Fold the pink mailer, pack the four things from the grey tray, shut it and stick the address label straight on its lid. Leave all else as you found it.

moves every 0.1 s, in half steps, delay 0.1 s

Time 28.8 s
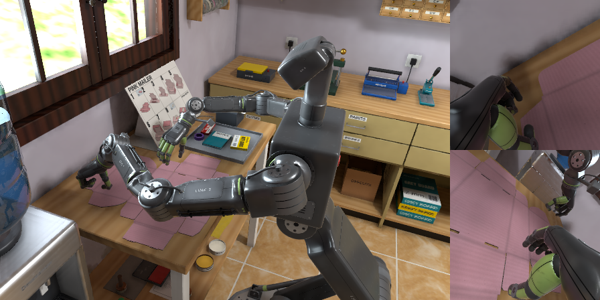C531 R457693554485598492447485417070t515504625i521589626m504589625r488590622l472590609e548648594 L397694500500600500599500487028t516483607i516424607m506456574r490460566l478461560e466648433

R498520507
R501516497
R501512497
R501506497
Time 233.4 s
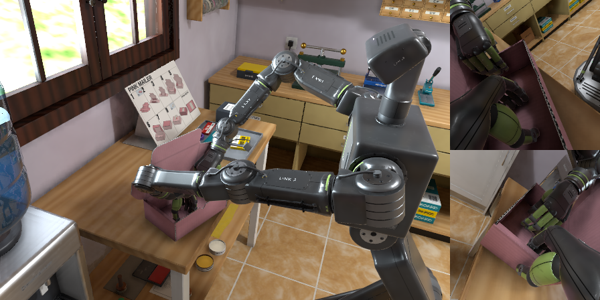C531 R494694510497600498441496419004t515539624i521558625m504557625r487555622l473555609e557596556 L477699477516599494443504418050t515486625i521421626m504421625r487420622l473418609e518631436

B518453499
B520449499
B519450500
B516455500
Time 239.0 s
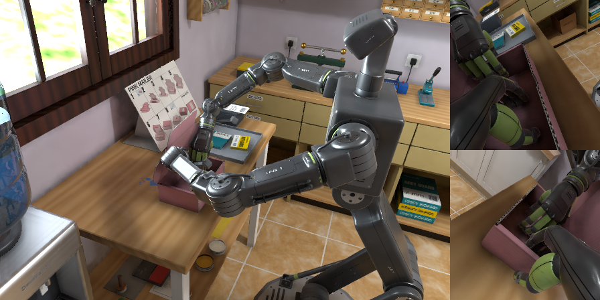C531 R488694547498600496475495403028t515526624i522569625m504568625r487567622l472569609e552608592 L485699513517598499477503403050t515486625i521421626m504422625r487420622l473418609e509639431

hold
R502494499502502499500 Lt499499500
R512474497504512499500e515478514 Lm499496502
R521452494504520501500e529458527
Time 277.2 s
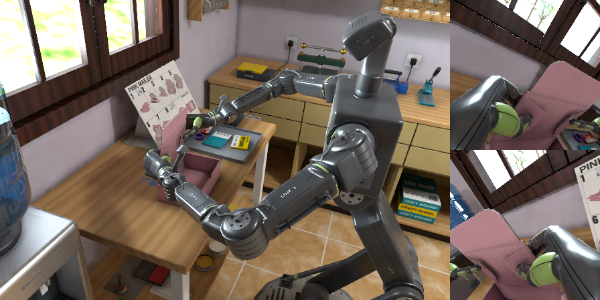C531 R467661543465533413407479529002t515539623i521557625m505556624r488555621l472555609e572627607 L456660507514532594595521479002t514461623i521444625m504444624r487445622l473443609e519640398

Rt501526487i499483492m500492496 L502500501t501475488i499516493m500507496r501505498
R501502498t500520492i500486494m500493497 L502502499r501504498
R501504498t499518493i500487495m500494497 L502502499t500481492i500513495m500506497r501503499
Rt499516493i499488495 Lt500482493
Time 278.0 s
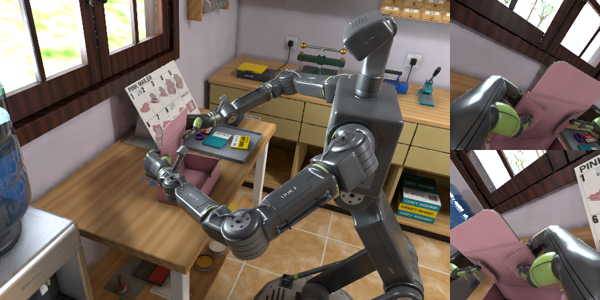C531 R467662543465533412407479529002t515539623i523556625m504556624r487555622l472555609e571628607 L457661507514532594595521479002t515461623i522444625m504444624r487445623l473443609e520640398

Rt500501500i499499500m501500500r500499500
Rt500498500i499502500m500502500r500502500l500502500 L502500501r501505498
Rt500496500i500504500m500504500r500504500
Rt499490500i500509500m500509500r500509500l500509500 L502500501
R502498499t500481500i499518500m500515501r501513500l499519501
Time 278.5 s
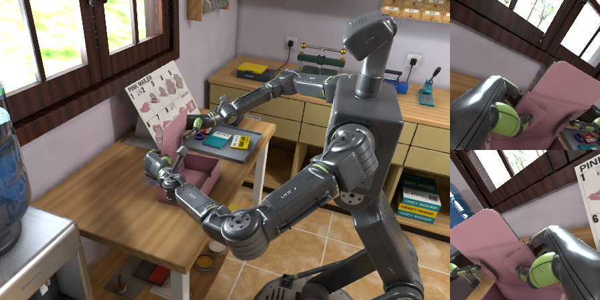C531 R467662543465534412407479529010t515535624i522560625m504559624r487558622l473557609e571628607 L457661507514532594595521479002t515460623i523444625m504444624r487445623l473443609e520640398

Rt500481499i499513500m500513501l499514501
Rt500484499r500510500l500511500
hold
Rr500504500
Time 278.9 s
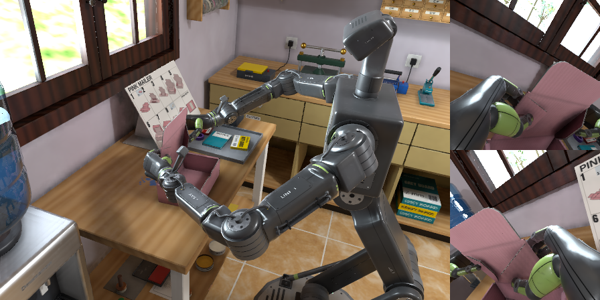C531 R467662543465533412407479529046t515513623i521574625m504574625r488572622l472575609e571628607 L457661507514532594595521479002t515461623i523444625m504444623r487445623l473443609e520640398

R508498506502502499500t501500500
R518498518505504494500t501502501l500501500
R524494531507508490500t501504501
R518488534511510486500t500506501
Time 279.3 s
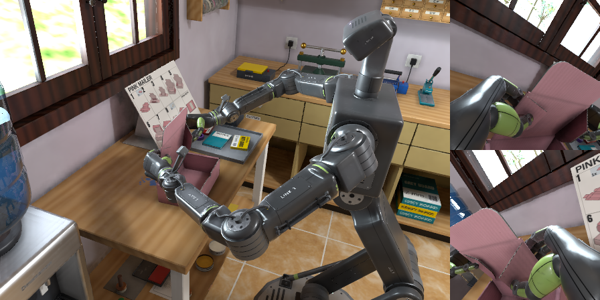C531 R469662545464537414407481531047t515512624i521575625m504574625r488575622l472577609e574628608 L457661507514532594595521479002t515461623i523444625m504444623r487445623l473443609e520640398

R513488538514512483500t500506500
R512490540518512482500t500505500
R516496541522512481500e522490512
R517498537524510483500
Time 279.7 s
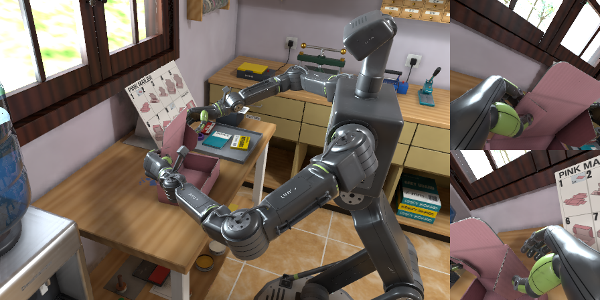C531 R472661555462551423408489538041t515519624i521575625m504574625r488575622l472577609e580625612 L457661507514532594595521479002t515461623i523444625m504444623r487445623l473443609e520640398

R516500527519506486500
R510498512 Li497517492r501506497
hold
R502498499502500499500
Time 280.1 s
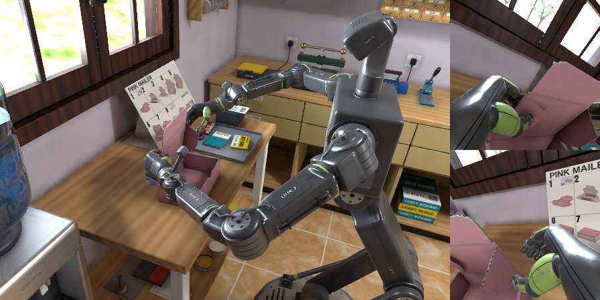C531 R475662560464561430409492540040t515519624i521575625m504574625r488575622l472577609e583623614 L457661507514532594595521479002t515461623i523444625m504444623r487445622l473443609e520640398

hold
hold
R508500506505500496500t500488500i500511500m500512500r500512500l500511500
R515502514510502491500t500476500i500523500m500523500r500518501l500519497
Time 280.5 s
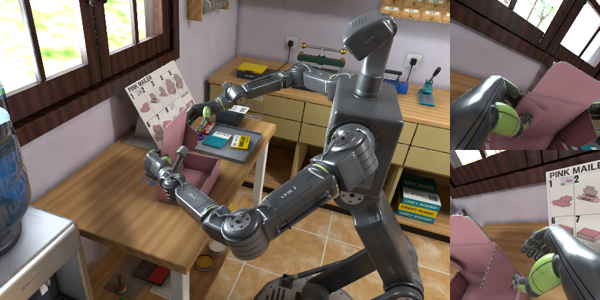C531 R475662560464562431409492540041t515519624i521575625m504574625r488575622l472578609e583623614 L457661507514532594595521479002t515461623i523444625m504444623r487445622l473443609e520640398

R524506524516502485500t500475500i500522501m500522501r500523500l500519495
R530510533522502481500m500516500r500517499
R533512540525502480500i500505500
R534512544528502481500t500498500i500503500
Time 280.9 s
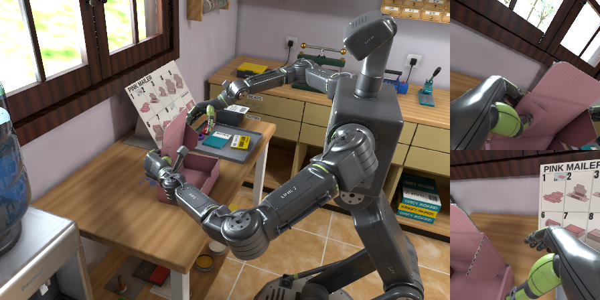C531 R480664567471575440409497541092t515492624i521600626m504600626r488601622l472599605e585619616 L457661507514532594595521479002t515461623i523444625m504444623r487445622l473443609e520640398

R534512544528500483500
R532512547529498485500
R535516550529498485500
R536518552531498485500
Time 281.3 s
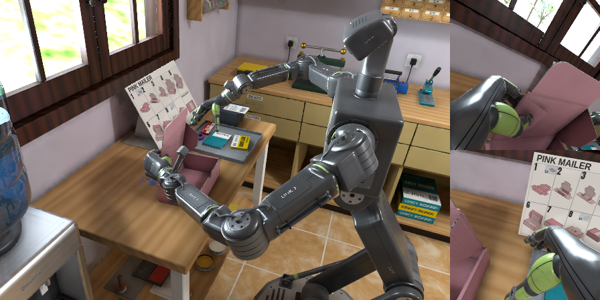C531 R487668578481589458409499541095t515491624i521601626m504602625r488602621l472599605e589615617 L457661507514532594595521479002t515461623i523444625m504444623r487445622l473443609e520640398

R534520553532500487500e509486504
R530522554530498487500
R525528555528498488500
R519538557528498488500
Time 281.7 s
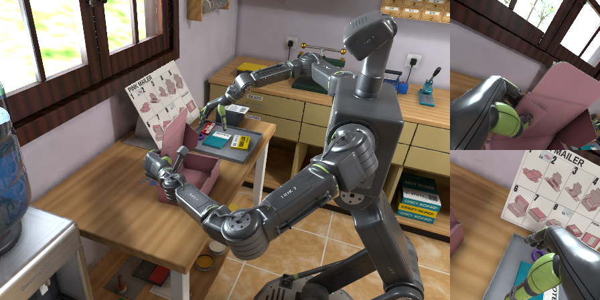C531 R494673590490597479408500540095t515491624i521600626m504602625r488602621l472599605e592612618 L457661507514532594595521479002t515461623i523444625m504444623r487445622l473443609e520641398

R515548558526496488500
R512554557522496491500
R509550545517498493500
R506538529513498496500
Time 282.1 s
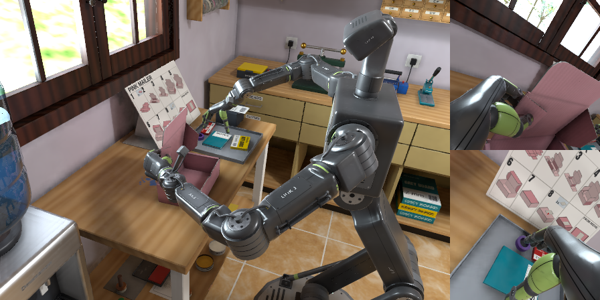C531 R498684604498600496407500538095t515491624i521600626m504602625r488602621l472599605e592614618 L457661507514532594595521479002t515461623i523444625m504444623r487445622l473443609e520640398

R502518514 Lt502473487i497518492m500507497
R501504502502500499500
hold
hold
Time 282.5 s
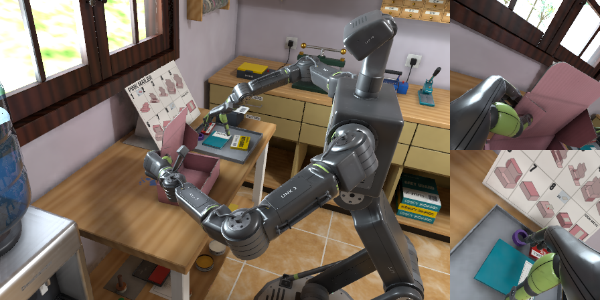C531 R498688607500600500407500537095t515491624i521600626m504602625r488602621l472599605e591616618 L457660507514532594595521478002t514460623i518444625m504444624r487445622l473443609e520640398

Li502517492
hold
R501494498
R503494495
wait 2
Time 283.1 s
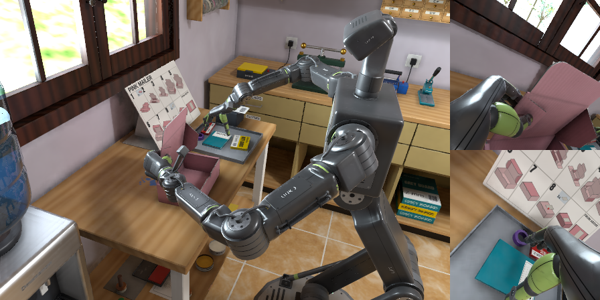C531 R498688606500600500407500537095t515491624i521600626m504602625r488602621l472599605e591616618 L457661507514532594595521478002t514460623i518444625m504444624r487445622l473443609e520641398

hold
R502518499
R501536498e488510495
R501542498
R500534500
